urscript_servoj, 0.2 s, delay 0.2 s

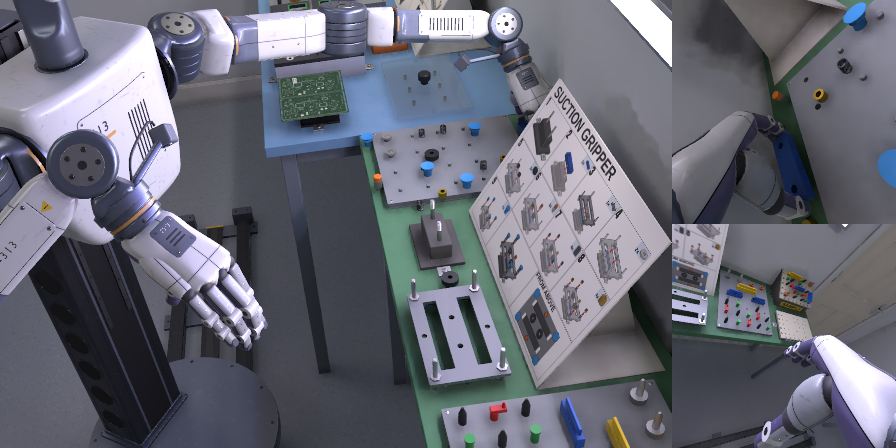R joints 89 63 -55 123 77 -99 54, 478 -262 1129, 0 0 -100, 100 0 0, 96, tips 15 -12 123, 21 106 124, 4 106 125, -13 107 122, -28 104 102. L joints 66 57 -62 32 112 -66 -89, 618 612 851, 16 16 -97, -68 73 1, 84, tips 15 3 124, 24 -96 126, 7 -96 125, -10 -41 57, -21 -40 52. Torso joints 656. Base. Camera 934 -709 1754, -40 65 -64, 89 45 -10
servoj([1.5517, 1.1015, -0.9542, 2.1471, 1.3353, -1.7288, 0.9364]) # right
rq_move(0) # right
set_thumb([0.015, -0.012, 0.123]) # right
set_index([0.021, 0.106, 0.124]) # right
set_middle([0.004, 0.106, 0.125]) # right
set_ring([-0.013, 0.107, 0.122]) # right
set_little([-0.028, 0.104, 0.102]) # right
servoj([1.1578, 1.0024, -1.0785, 0.5571, 1.9600, -1.1452, -1.5591]) # left
rq_move(31) # left
set_thumb([0.015, 0.003, 0.124]) # left
set_index([0.024, -0.096, 0.126]) # left
set_middle([0.007, -0.096, 0.125]) # left
set_ring([-0.010, -0.041, 0.057]) # left
set_little([-0.021, -0.040, 0.052]) # left
set_torso([0.656])
set_base([0.000, 0.000, 0.0000])

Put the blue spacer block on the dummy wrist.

servoj([1.5520, 1.1041, -0.9528, 2.1498, 1.3369, -1.7287, 0.9371]) # right
servoj([1.1585, 1.0700, -1.0797, 0.7028, 1.9416, -1.1421, -1.4687]) # left
rq_move(70) # left
set_thumb([0.016, -0.025, 0.125]) # left
set_index([0.023, -0.083, 0.127]) # left
set_middle([0.006, -0.081, 0.124]) # left
set_ring([-0.010, -0.042, 0.056]) # left
set_base([0.000, 0.000, 0.0001])
